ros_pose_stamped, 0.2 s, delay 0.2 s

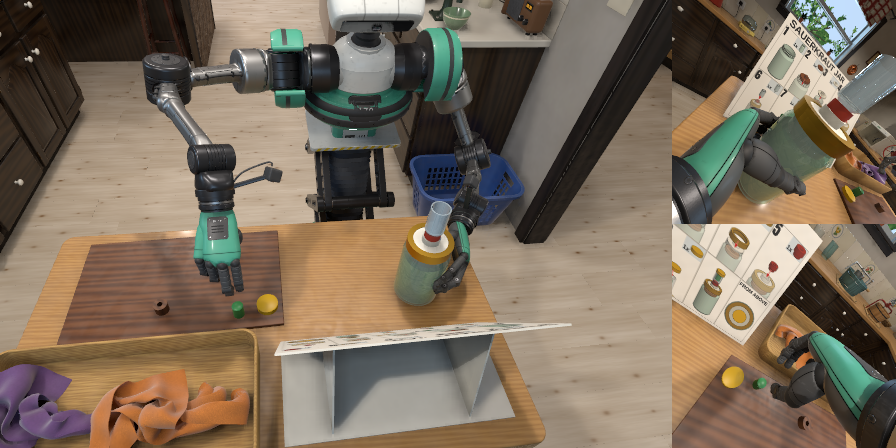R 605 -342 140, 0 0 -100, 100 0 0, 32, tips 15 23 124, 23 70 126, 6 70 125, -10 40 66, -22 39 60. L 583 49 90, 28 -94 -20, -96 -28 -1, 93, tips 15 8 124, 21 -100 126, 4 -99 126, -13 -98 123, -28 -94 107. Base. Camera 1069 -250 760, -67 14 -73, 15 99 5
right_pose: {position: {x: 0.6052, y: -0.3422, z: 0.1396}, orientation: {x: 0.707, y: 0.707, z: 0.002, w: 0.000}}
right_gripper: {position: 0.0321}
right_thumb: {thumb_x: 0.0153, thumb_y: 0.0231, thumb_z: 0.1242}
right_index: {index_x: 0.0232, index_y: 0.0698, index_z: 0.1255}
right_middle: {middle_x: 0.0061, middle_y: 0.0705, middle_z: 0.1254}
right_ring: {ring_x: -0.0098, ring_y: 0.0401, ring_z: 0.0662}
right_little: {little_x: -0.0216, little_y: 0.0393, little_z: 0.0600}
left_pose: {position: {x: 0.5829, y: 0.0488, z: 0.0896}, orientation: {x: 0.618, y: -0.467, z: 0.508, w: 0.376}}
left_gripper: {position: 0.0927}
left_thumb: {thumb_x: 0.0147, thumb_y: 0.0084, thumb_z: 0.1239}
left_index: {index_x: 0.0208, index_y: -0.1000, index_z: 0.1257}
left_middle: {middle_x: 0.0037, middle_y: -0.0986, middle_z: 0.1263}
left_ring: {ring_x: -0.0125, ring_y: -0.0978, ring_z: 0.1227}
left_little: {little_x: -0.0279, little_y: -0.0941, little_z: 0.1074}
base: {forward: 0.0000, left: 0.0000, turn_left: 0.000}

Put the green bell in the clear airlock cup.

right_pose: {position: {x: 0.6056, y: -0.3521, z: 0.0879}, orientation: {x: 0.719, y: 0.695, z: 0.002, w: 0.000}}
right_gripper: {position: 0.0323}
right_thumb: {thumb_x: 0.0154, thumb_y: 0.0228, thumb_z: 0.1242}
right_index: {index_x: 0.0238, index_y: 0.0692, index_z: 0.1253}
right_middle: {middle_x: 0.0059, middle_y: 0.0705, middle_z: 0.1250}
right_ring: {ring_x: -0.0098, ring_y: 0.0402, ring_z: 0.0667}
right_little: {little_x: -0.0214, little_y: 0.0393, little_z: 0.0601}
left_pose: {position: {x: 0.5830, y: 0.0487, z: 0.0895}, orientation: {x: 0.619, y: -0.467, z: 0.507, w: 0.377}}
left_gripper: {position: 0.0780}
left_thumb: {thumb_x: 0.0146, thumb_y: -0.0186, thumb_z: 0.1269}
left_index: {index_x: 0.0213, index_y: -0.0904, index_z: 0.1276}
left_middle: {middle_x: 0.0033, middle_y: -0.0827, middle_z: 0.1254}
left_ring: {ring_x: -0.0120, ring_y: -0.0938, ring_z: 0.1229}
left_little: {little_x: -0.0279, little_y: -0.0941, little_z: 0.1076}
base: {forward: 0.0000, left: 0.0002, turn_left: 0.000}
